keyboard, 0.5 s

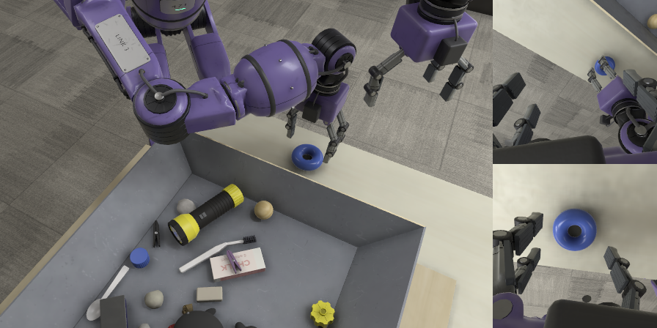R 160 697 615, -3 100 -3, -86 -1 51, 96. L 289 477 530, 0 100 0, -96 0 -30, 128. Camera 756, 0 79 61, 100 -1 0

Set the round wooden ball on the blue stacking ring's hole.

R> d1 r32 w1 i2 l2
